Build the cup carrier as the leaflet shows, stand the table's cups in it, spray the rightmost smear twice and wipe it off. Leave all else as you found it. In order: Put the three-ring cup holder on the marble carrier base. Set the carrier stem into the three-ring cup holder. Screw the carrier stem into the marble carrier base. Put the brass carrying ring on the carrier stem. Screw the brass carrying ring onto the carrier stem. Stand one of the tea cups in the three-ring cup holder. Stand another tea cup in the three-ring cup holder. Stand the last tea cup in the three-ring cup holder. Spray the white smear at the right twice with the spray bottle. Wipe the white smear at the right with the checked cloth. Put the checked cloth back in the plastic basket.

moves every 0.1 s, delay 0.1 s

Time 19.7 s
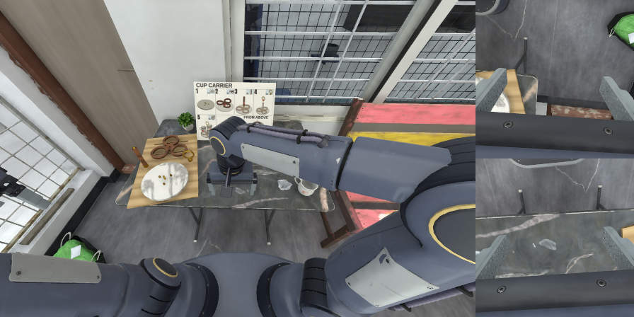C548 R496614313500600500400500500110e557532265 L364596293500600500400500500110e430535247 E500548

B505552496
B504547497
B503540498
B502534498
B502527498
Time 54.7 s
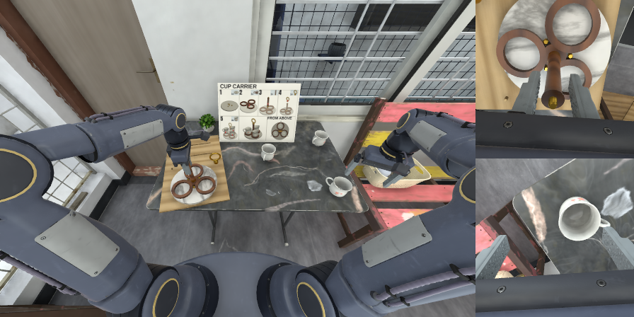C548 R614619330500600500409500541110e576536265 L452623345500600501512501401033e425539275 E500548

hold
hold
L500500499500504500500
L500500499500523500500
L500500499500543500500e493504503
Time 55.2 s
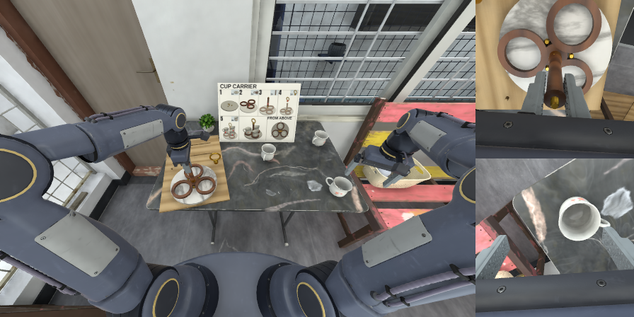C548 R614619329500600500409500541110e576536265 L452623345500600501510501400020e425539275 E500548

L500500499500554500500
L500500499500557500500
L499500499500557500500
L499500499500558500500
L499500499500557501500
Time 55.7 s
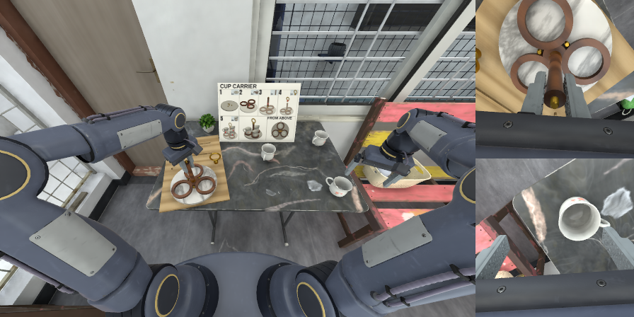C548 R614618329500600500409500541110e576536265 L452623345500600501429501430020e422540276 E500548

L500500499500557501500
L500500499500558501500
L499499499500558501500
L499500499500557501500
L499500499500557501500
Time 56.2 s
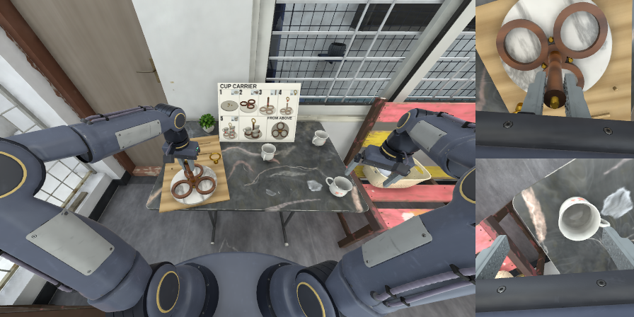C548 R614618329500600500409500541110e576536265 L452623345501600500403500523020e420541277 E500548

L499500499501557501500
L499500499501557500500e491505503
L499500499500557500500
L499500499500558500500
L499500499501558500500
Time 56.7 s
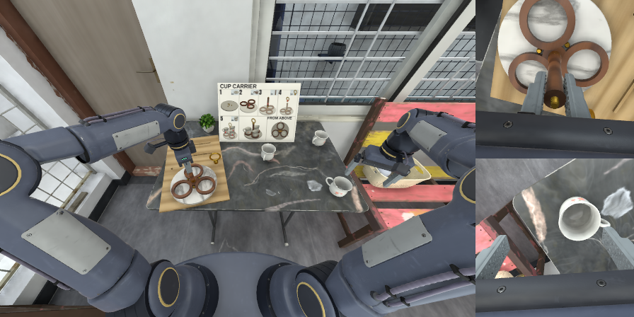C548 R614618329500600500409500541110e576536265 L452623345500600500468500595020e416543278 E500548

L500499499501558500500
L500499499500558500500
L499499500500557500500
L499499500501557500500
L499499500501554500514e490507504
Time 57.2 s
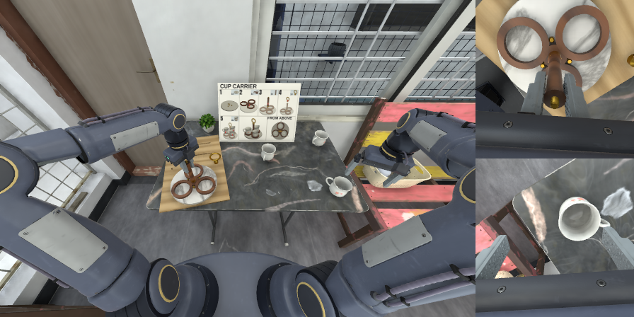C548 R614618329500600500409500541110e576536265 L452623345500600500563500577020e413545280 E500548

L500499500501535500513
hold
L500499499
L500500499500496500500
L499500499500477500500
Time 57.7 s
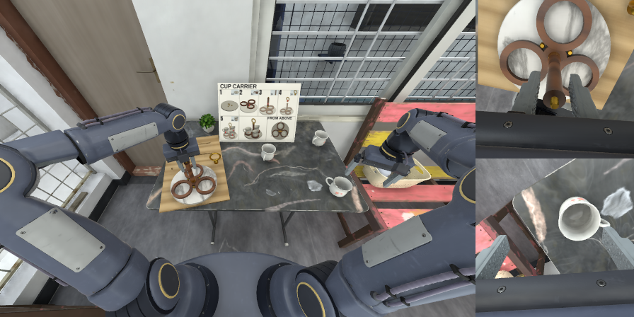C548 R614618329500600500409500541110e576536265 L452623345500600501593500536033e410547281 E500548

L499500499500457500500
L500499499500445500500
L500499499500443499500
L499499499500443499500
L499500499500443500500
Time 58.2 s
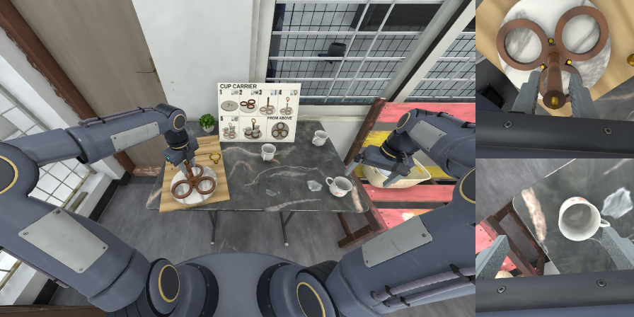C548 R614618329500600500409500541110e576536265 L452623345500600501548499588033e413545279 E500548

L500500499500443500500
L500499499500442500500
L500499499500443500500
L500499500500444499500
L500499499500442499500
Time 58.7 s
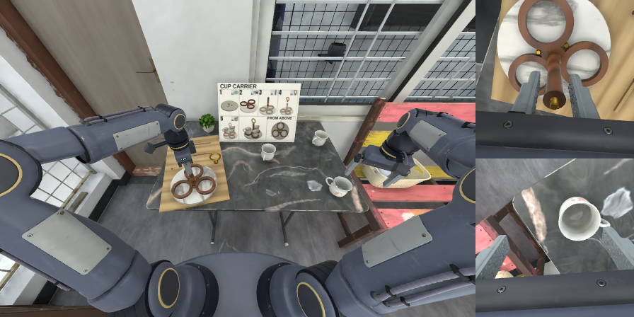C548 R614618330500600500409500541110e576536265 L452623345500600500451499587033e417542278 E500548

L500499499500442500500
L500500499500443500500e503499500
L500500499500442500500
L499500499500443499500
L500499499500442499500
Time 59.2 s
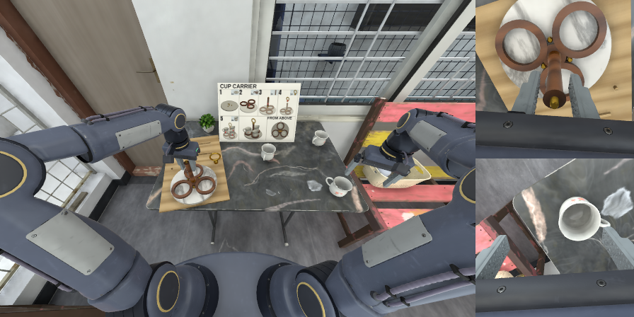C548 R614618329500600500409500541110e576536265 L452623345500600500400500505033e420541277 E500548

L499499499500442500500
L499499499500443500500
L500499499500442500500
L500500499500442499500
L500500499500442500500
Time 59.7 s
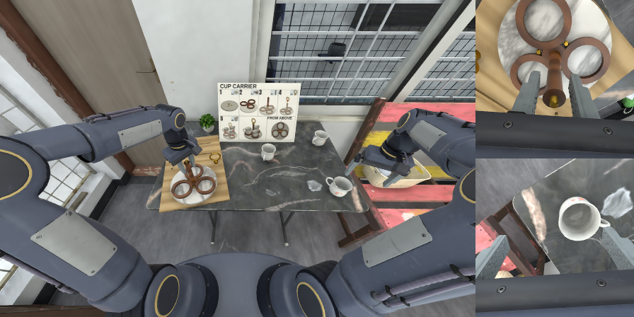C548 R614618330500600500409500541110e576536265 L452623345500600500443500418033e423540276 E500548

L499500499500447500500
L500499499500465500500
L500499499501485500500
hold
hold
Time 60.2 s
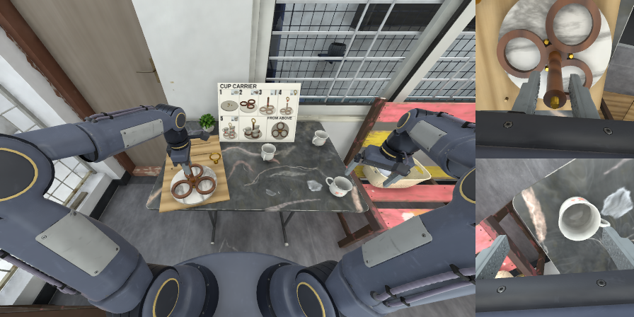C548 R614618329500600500409500541110e576536265 L452623345500600500512500401033e425539276 E500548

L499500500500501500467
hold
hold
L500499499
L500499499
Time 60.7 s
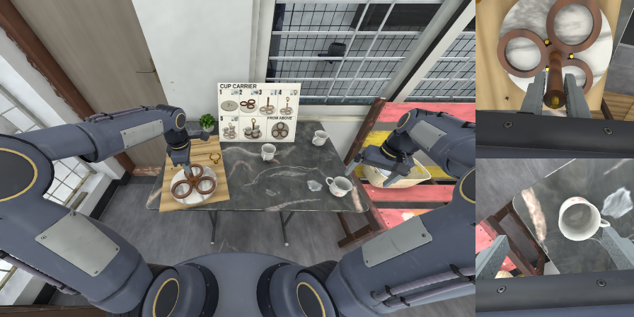C548 R614618330500600500409500541110e576536265 L452623345500600501511501401021e425539276 E500548

hold
L500499499500503500500
L500499499500522500500
L500499499500543500500
L500499499500555500500
L500499499500557500500e492504503
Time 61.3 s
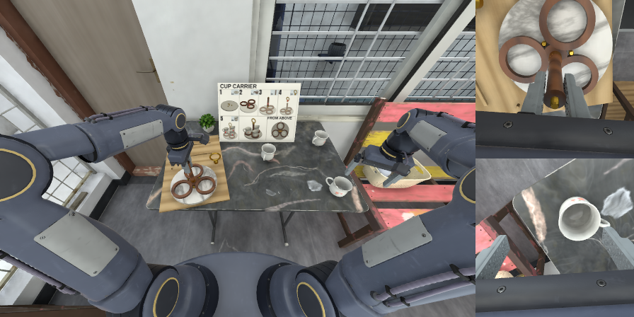C548 R614618329500600500409500541110e576536265 L452623345500600501482501402020e424539276 E500548

L500499499500558500500
L500499498500557500500
L500499498500558501500
L500499499500558501500
L500499498500557501500
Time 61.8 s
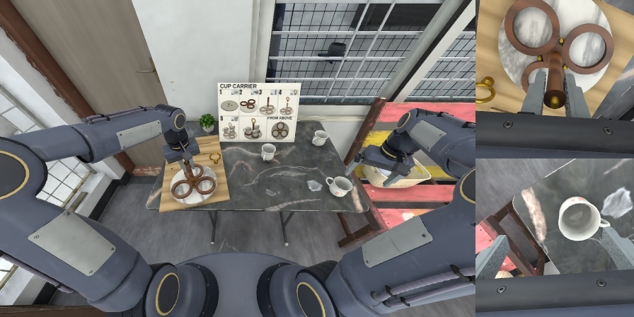C548 R614618329500600500409500541110e576536265 L452623345500600501407501464020e421540276 E500548

L499499498500557501500
L499499498500558501500
L500499499500557501500
L500499499500557501500
L499499499501557500500e491505503
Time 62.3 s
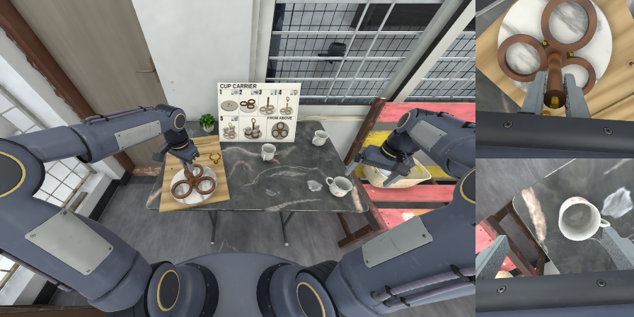C548 R614618329500600500409500541110e576536265 L452624345500600500420500560020e419542277 E500548

L499499499501558500500
L499499499501557500500
L499499499501557501500
L499499499501557501500
L499499499500557500500
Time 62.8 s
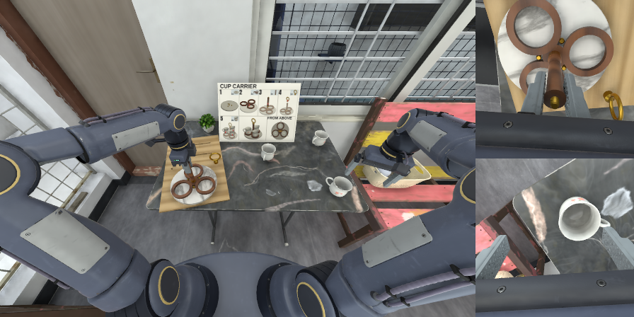C548 R614618329500600500409500541110e576536265 L452624345500600500509500600020e415544279 E500548

L500499500500558500500
L499499500500557500500
L499499500500554500514
L499498500500535500513
L499498500500514500500
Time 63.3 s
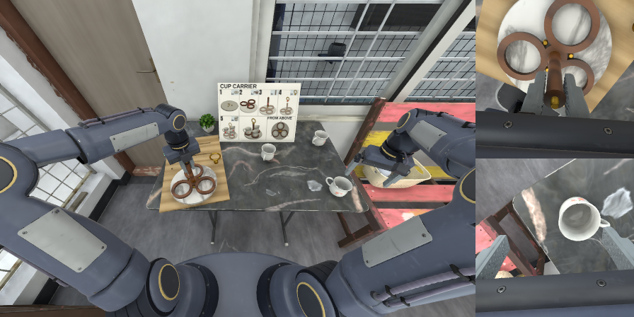C548 R614618330500600500409500541110e576536265 L452624345500600500588500547020e411546280 E500548

L500499499
L501500499500497500500
L500500499500478500500
L500500499500457500500e504497498
L500499499500444500500e505496497
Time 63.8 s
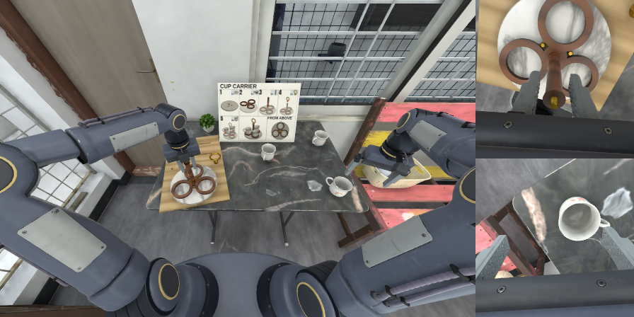C548 R614618329500600500409500541110e576536265 L452623345500600500589500546033e411546280 E500548

L500499499500442500500
L499499499500442500500
L499500499500443500500
L500500499500442500500
L500499499501442499500
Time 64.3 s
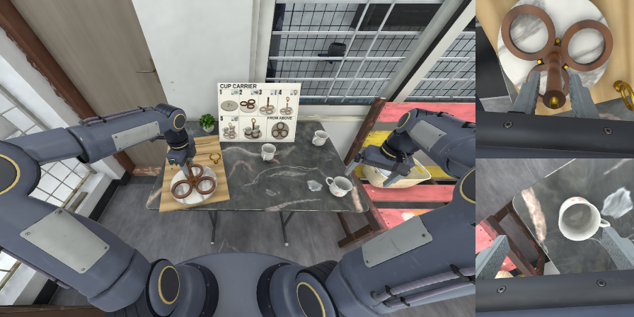C548 R614618330500600500409500541110e576536265 L452623345500600500510500599033e415544279 E500548

L500499499501442500500
L499499499500443500500
L499500500500443500500
L499500500500442499500
L500500499500443499500
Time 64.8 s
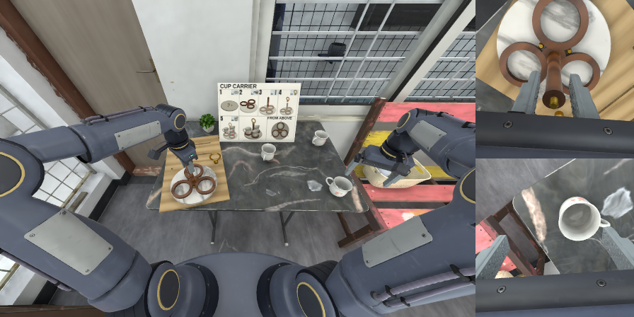C548 R614618329500600500409500541110e576536265 L452623345500600501420499561033e419542277 E500548

L500499499500443499500
L500499499500443500500
L500499499500443500500e502499500
L500499499500442500500
L499500499500443499500
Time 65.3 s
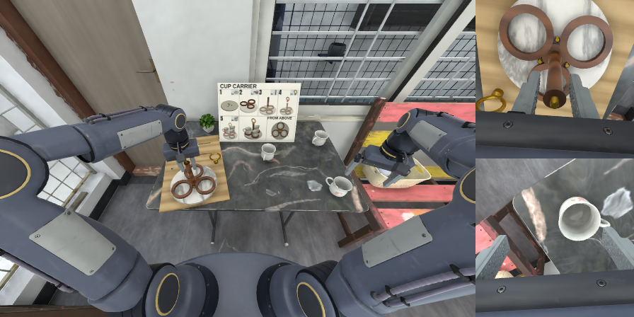C548 R614618330500600500409500541110e576536265 L452624345500600501407500464033e421540277 E500548

L500499498500444499500
L500499498500444500500
L500499499500442500500
L500500500500445500500
L500500499500465500500
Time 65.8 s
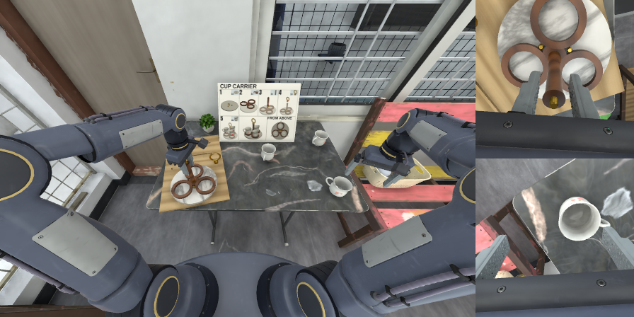C548 R614618330500600500409500541110e576536265 L452623345500600500480500402033e424539276 E500548

L500500499500486500500
hold
hold
L500499499500500500467
hold
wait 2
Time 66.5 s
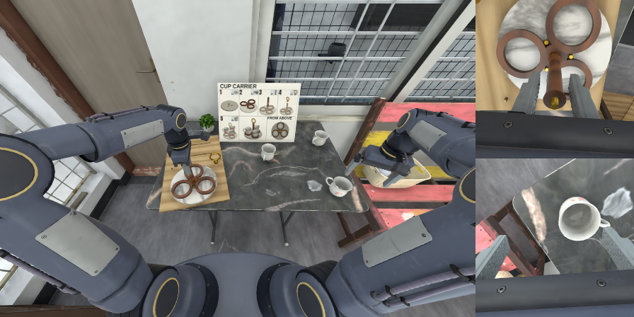C548 R614618330500600500409500541110e576536265 L452624345500600500511500401033e425539276 E500548

hold
hold
L499500499500504500500
L499500499500522500500
L499500499500543500500
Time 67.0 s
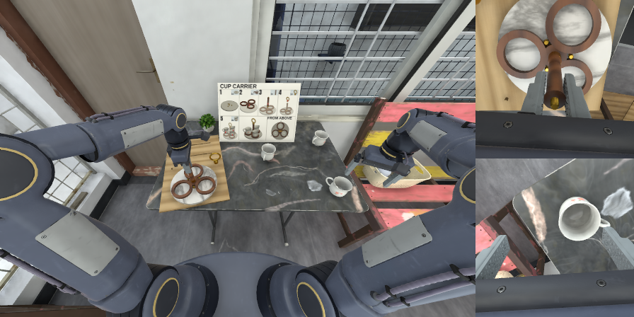C548 R614618330500600500409500541110e576536265 L452624345500600500510500400020e425539276 E500548

L499500499500554500500
L500499499500557500500
L500499499500557500500
L500499499500558500500
L500499499500558500500
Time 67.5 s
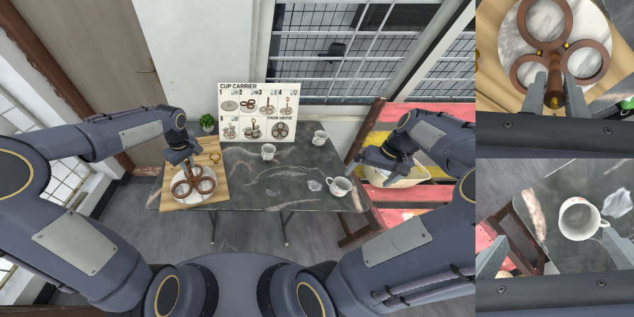C548 R614618329500600500409500541110e576536265 L452624345500600500429500429020e423540276 E500548

L500499499500558500500
L500499499500558500500e491504503
L500499499500557500500
L500499499500558500500
L500500499500558500500
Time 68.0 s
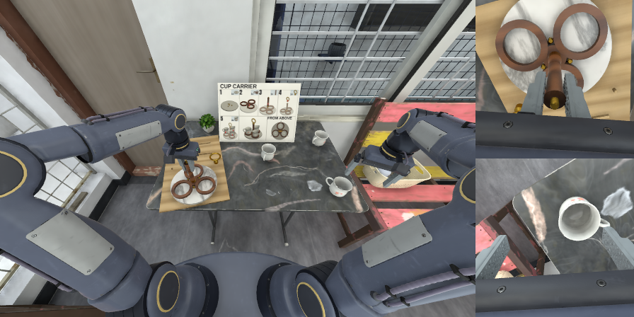C548 R614618329500600500409500541110e576536265 L452624345500600500403500522020e419541277 E500548

L500500499501558500500
L500500499501558500500
L500500499500559500500
L500500499500559501500
L500500499500557501500
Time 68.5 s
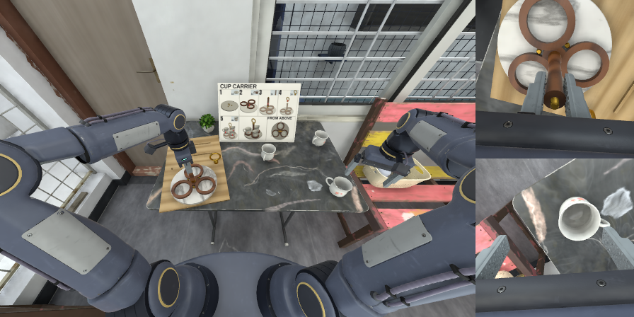C548 R614619329500600500409500541110e576536265 L452624345501600500469500595020e416543278 E500548

L500500499501558500500
L500500499501558500500e490507503
L500500499500558500500
L499500499500557500500
L499500499500554500514
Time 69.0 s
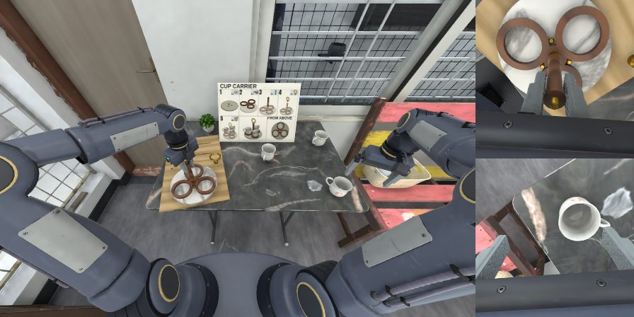C548 R614618329500600500409500541110e576536265 L452624345500600500564500577020e412546280 E500548

L499500499501534500513
L499500499501514500500
hold
hold
L500499499
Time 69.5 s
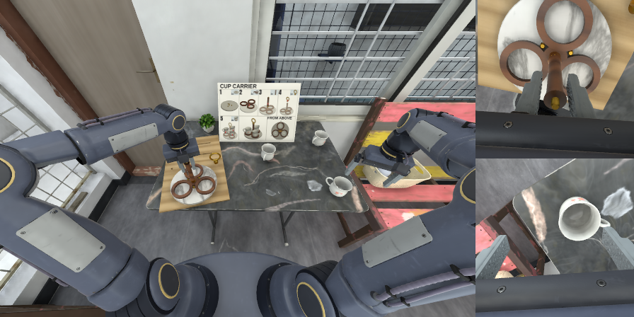C548 R614618329500600500409500541110e576536265 L452624345500600501594500535034e410547280 E500548

L500499499500496500500
L500499499500477500500
L500499499500456500500
L500499499500446500500
L500499500500444500500
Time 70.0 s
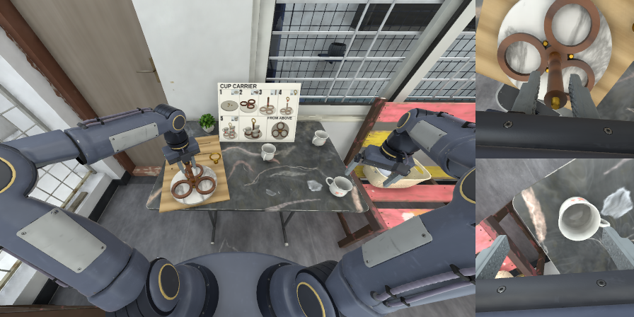C548 R614618329500600500409500541110e576536265 L452624345500600501578500562033e412546280 E500548

L500500500500443499500
L500500499500442499500
L500499499500443500500
L500499499500443500500
L500499499500443500500
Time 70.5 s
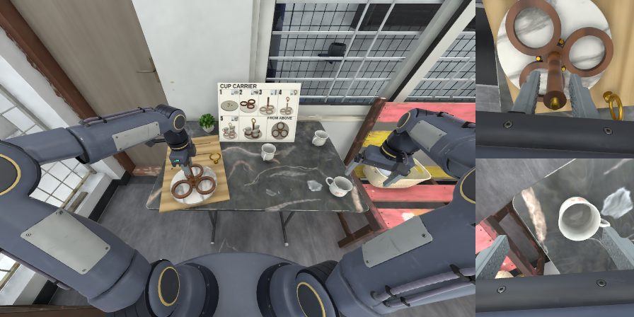C548 R614618330500600500409500541110e576536265 L452624345500600500489500599033e416543278 E500548

L499500499500442499500
L499500499500443500500
L500500499500443500500e503498500
L500499499500444500500
L499500499500442499500
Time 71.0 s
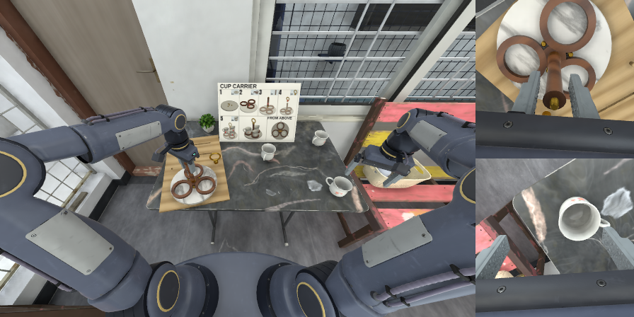C548 R614618330500600500409500541110e576536265 L452624345500600500410500544033e419541277 E500548

L499499499500442499500
L500499499500442500500
L500499500500442500500
L500500500500443500500
L499499499500443499500
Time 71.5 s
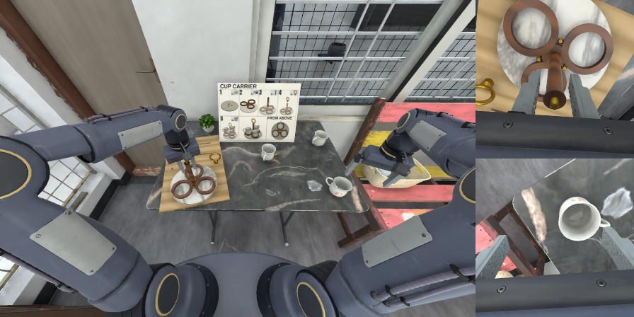C548 R614619329500600500409500541110e576536265 L452624345500600500415500447033e422540277 E500548

L499499499500443499500
L499499499500443500500
L500499499500446500500
L500499499500464500500
hold
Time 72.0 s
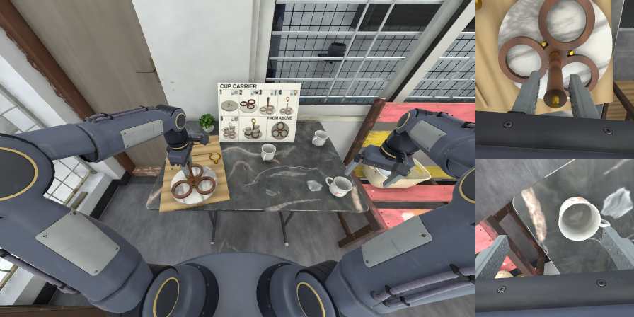C548 R614619329500600500409500541110e576536265 L452624345500600500499500400033e425539276 E500548

L499500499
hold
L500500499501500500467
hold
L500499499500500500500
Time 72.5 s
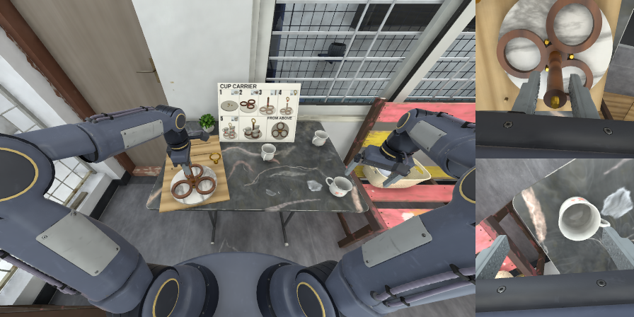C548 R614619329500600500409500541110e576536265 L452624345500600501512501401033e425539276 E500548

hold
hold
hold
L499499499500504500500
L499499499500523500500
L500500499500543500500
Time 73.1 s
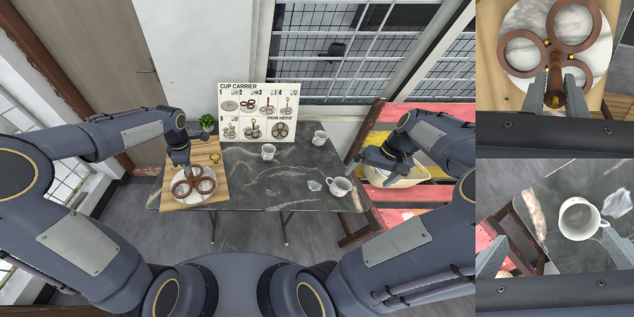C548 R614618330500600500409500541110e576536265 L452624345500600501510501400020e425539276 E500548

L500500499500554500500e492504503
L500500499500557500500
L500499499500558500500
L500499499500558501500
L500499499500558501500
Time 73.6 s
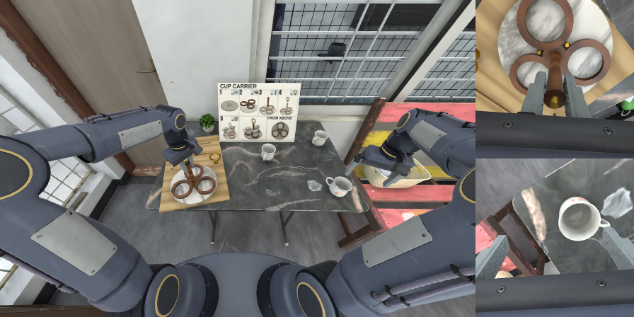C548 R614618329500600500409500541110e576536265 L452624345500600500429501429020e422540276 E500548

L499499499500557500500
L500499499500558500500
L499499499500558500500
L499499499501557500500
L499499499501558500500
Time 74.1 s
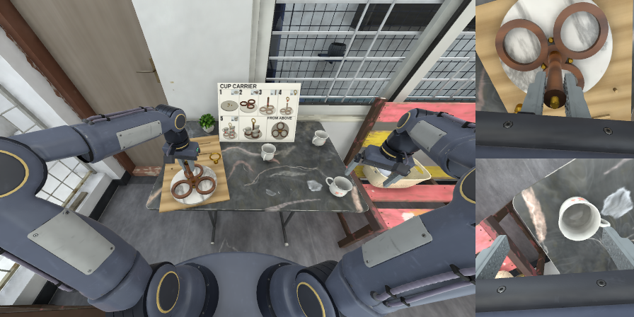C548 R614618329500600500409500541110e576536265 L452624345500600500403500523020e420541277 E500548

L499499499501558501500
L499499499500557501500e491505504
L499499499500557501500
L499499499500557500500
L499499500500558500500
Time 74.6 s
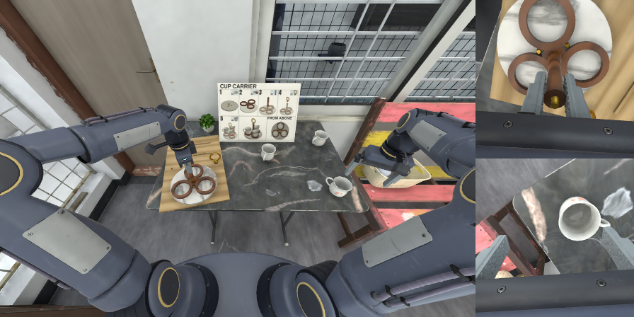C548 R614618329500600500409500541110e576536265 L452624345500600500468500595020e416543279 E500548

L499499500500557500500
L498499500500558500500
L499499500500558500500
L499499500500558500500
L500499500500555500500
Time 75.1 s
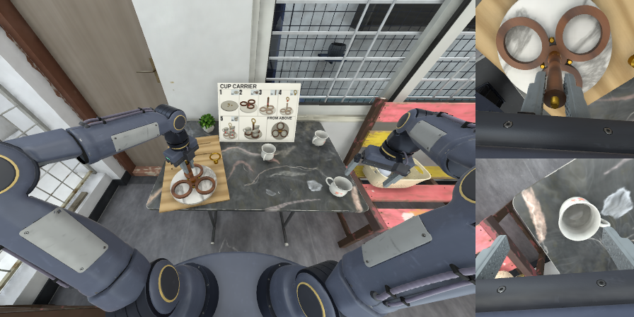C548 R613619330500600500409500541110e576536265 L452624345500600500563500577020e413545280 E500548

L500499500500536500500
hold
hold
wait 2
L500499499501501500524
hold
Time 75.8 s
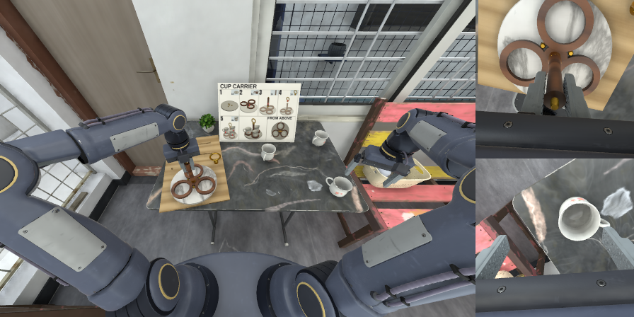C548 R614618329500600500409500541110e576536265 L452624345500600500593500536020e411547281 E500548

hold
hold
hold
L500500499
L500499499500500500532
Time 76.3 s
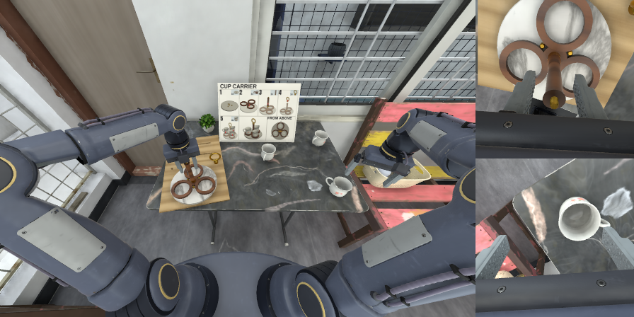C548 R614618329500600500409500541110e576536265 L452624345500600501594500535044e411547280 E500548

L500494499
L500488498
L501477498
L501469499500499500500e501498495
L505465501500494499500
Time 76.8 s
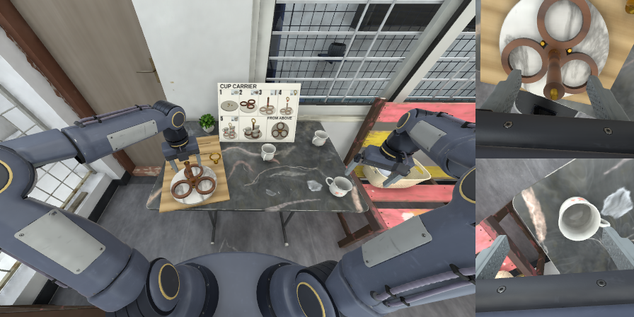C548 R614618329500600500409500541110e576536265 L452620344500600501593500535076e412546279 E500548

L509469503499487499500
L516475507500477500500
L523482510500468500500
L529486512500461500500
L531488512500457500500
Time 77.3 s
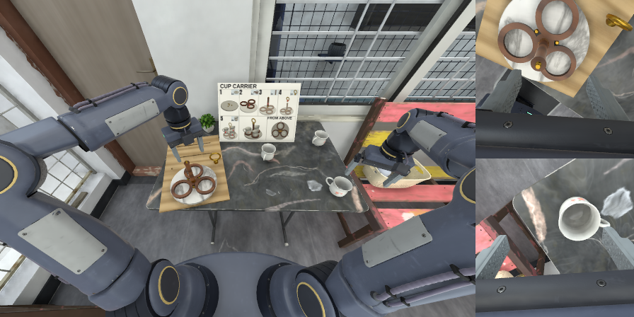C548 R614618330500600500409500541110e576536265 L459605347500600501578499562076e415545282 E500548

L532489513500455500500
L531489513500455500500
L530490514500455499500
L528493514500455499500
L520501514500456500500
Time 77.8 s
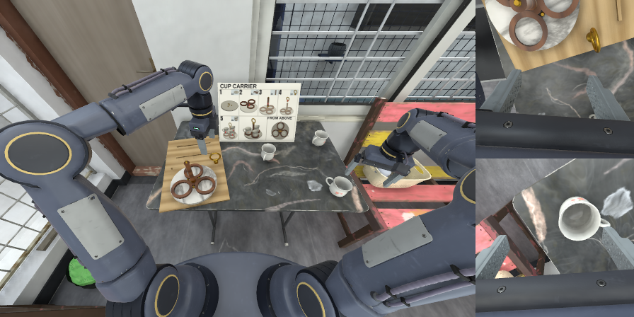C548 R613618329500600500409500541110e576536265 L475599355500600500512500599076e426546293 E500548

L512510515500456500500
L502520517500456500500
L495527518500455499500
L491529518501455499500e501507510
L490529516501456500500
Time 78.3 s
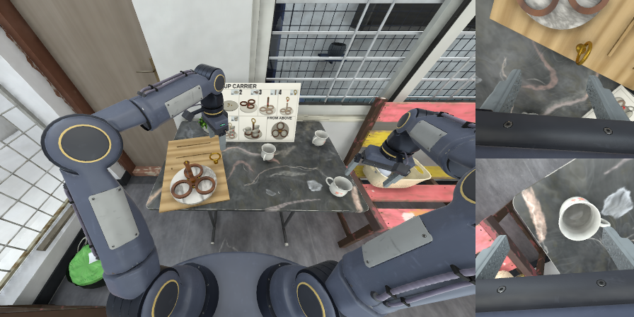C548 R613618329500600500409500541110e575536265 L480606363500600500438500579076e434548299 E500548

L490531517500455500500
L491532517500455500500
L492530516500458499500
L493527514501461499500
L493520511501470500500
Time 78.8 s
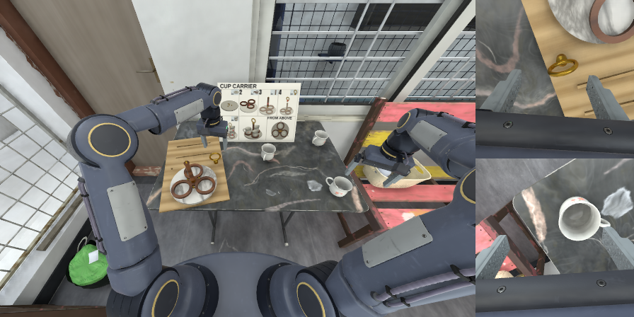C548 R613618329500600500409500541110e576536265 L476622372500600500401500512076e436552305 E500548

L495513507500480500500
L498505503500491500500
L499501501
hold
hold
